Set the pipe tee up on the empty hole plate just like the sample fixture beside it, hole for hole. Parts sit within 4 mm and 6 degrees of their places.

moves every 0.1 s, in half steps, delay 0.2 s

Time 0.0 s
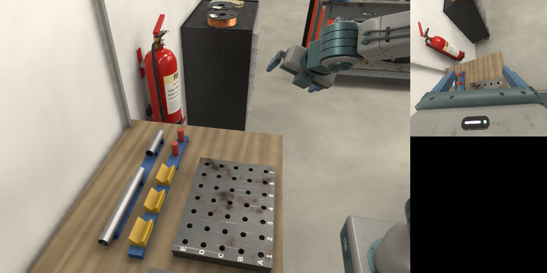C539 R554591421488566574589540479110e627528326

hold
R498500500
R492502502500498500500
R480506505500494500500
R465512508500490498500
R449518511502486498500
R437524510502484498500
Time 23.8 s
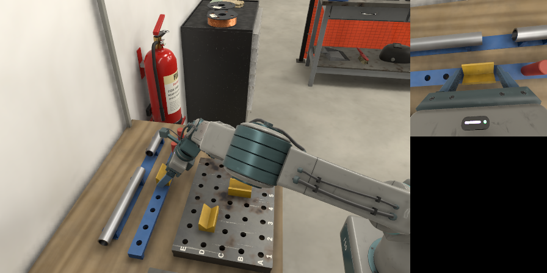C539 R462679420444582511519500598084e521587343

R500502500500500500460
R500502500500500500460
R502500500500500500460
R502500500500500500490
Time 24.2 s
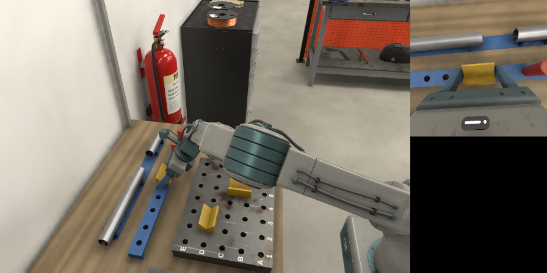C539 R462679420444582511519500598070e521587343

R500500500500500500490
R500500500500500500490
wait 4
R500488500
R502474500
R514454503
R532446504
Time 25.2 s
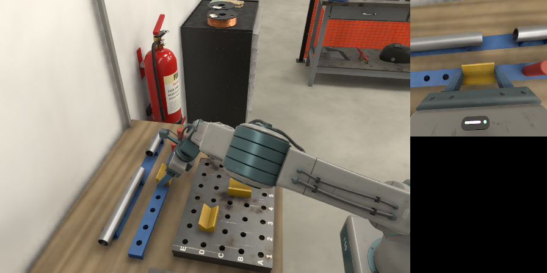C539 R462679420444582511519500598070e521587343

R560454504
R586470507
R600480508e522462499
R604486508500502500500e520466503
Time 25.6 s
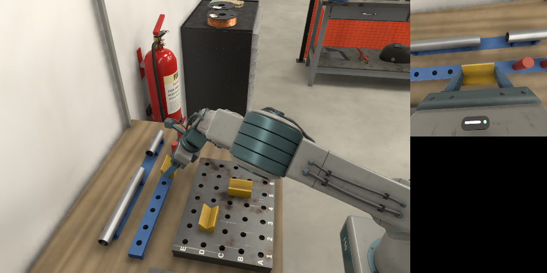C539 R469669421444582511519500598070e525579342

R602488508
R600490508
R588498509
R570506506
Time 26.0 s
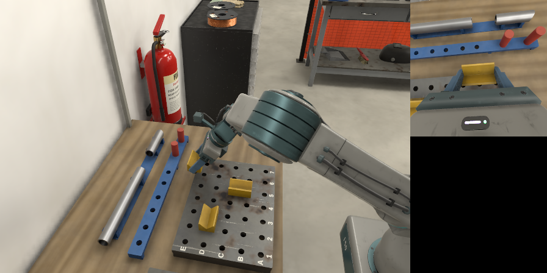C539 R490666423444582512520500598070e530570343

R546516505
R524520501
R510518501
R504512500
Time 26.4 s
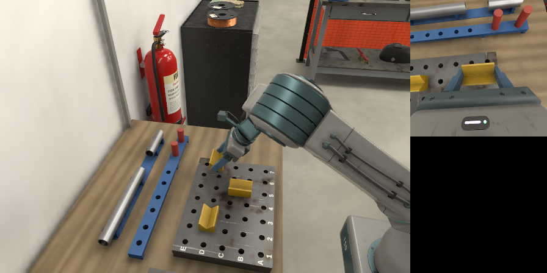C539 R506667424444582512520500598070e532567347

R502506500
hold
hold
hold
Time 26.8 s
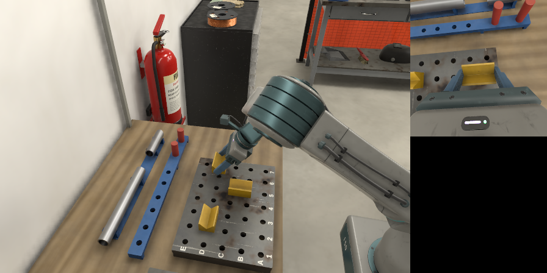C539 R507671424444582511520500598070e532569349

R502502500
R502506500
R500510500e492514502
R500510502
R500510502
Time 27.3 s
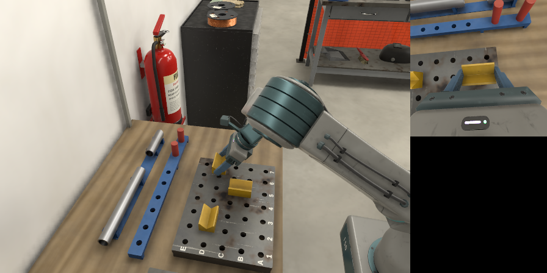C539 R507671424444582511520500598070e531570349

R502510500
R502510500500498500500
R500510500
R500510500
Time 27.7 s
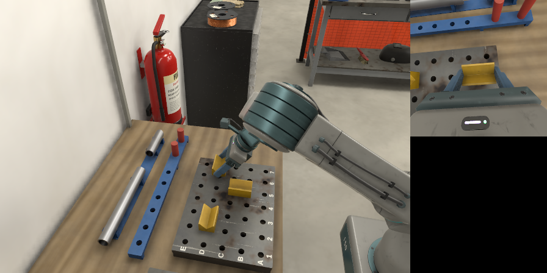C539 R507674424444582511520500598070e530572349

R500510500
R502510500
R502506500
hold
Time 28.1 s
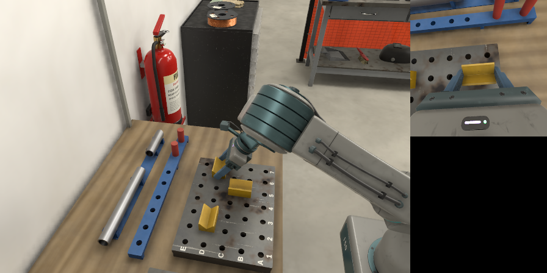C539 R507677424444582511519500598070e529574351

hold
R500504500500500500514
R500502500
R500500500
hold
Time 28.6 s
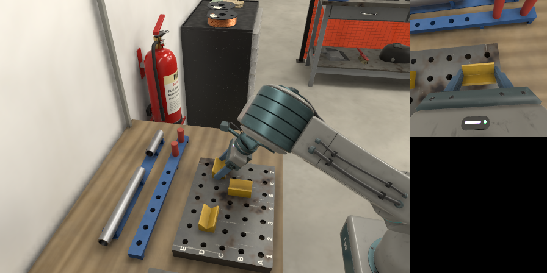C539 R507677424444582511519500598080e529574351

hold
R504488498
R506476498500502500497
R504460502500506500500
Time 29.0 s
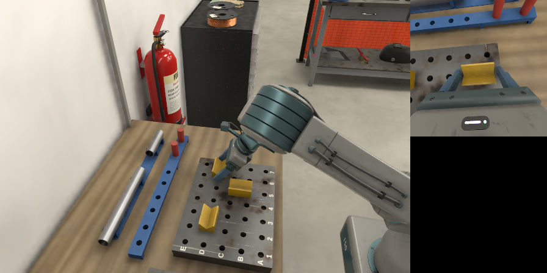C539 R507677424444582511519500598084e529574351

R493452510500510500490
R467460522500518500500
R440470534500526498489e492504473
R423478541500532498500e483520475
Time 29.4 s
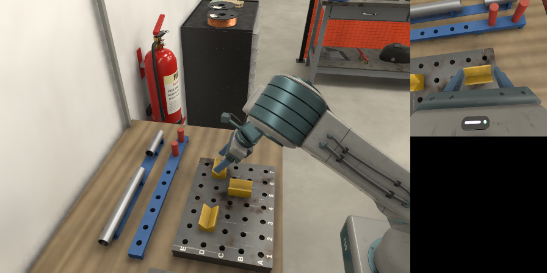C539 R507668426444582514525500597071e532568348

R417482543500534498490e479526481
R419484545502536500500e479532487
R421488545502534500494e476538493
R432494538500528500500e478540501
